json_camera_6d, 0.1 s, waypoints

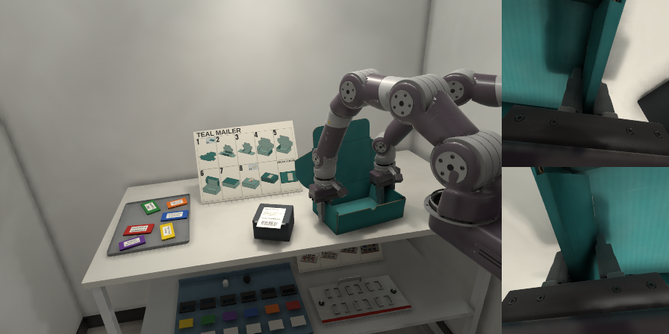R 489 118 1176, 19 89 42, -94 29 -19, 31. L 255 170 1120, 9 91 40, -95 19 -23, 13. Base. Camera 659, -9 -91 -41
{"right": {"position": [0.489, 0.118, 1.176], "rotation": [0.295, 0.358, -0.886, -0.936, 0.293, -0.194], "gripper": 0.031}, "left": {"position": [0.255, 0.170, 1.120], "rotation": [0.291, 0.361, -0.886, -0.953, 0.193, -0.234], "gripper": 0.013}, "base": [0.000, 0.000, 0.000]}

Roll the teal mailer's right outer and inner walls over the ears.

{"right": {"position": [0.494, 0.119, 1.177], "rotation": [0.296, 0.358, -0.885, -0.935, 0.297, -0.193], "gripper": 0.030}, "left": {"position": [0.256, 0.170, 1.120], "rotation": [0.290, 0.358, -0.888, -0.952, 0.199, -0.231], "gripper": 0.012}, "base": [0.000, 0.000, 0.000]}
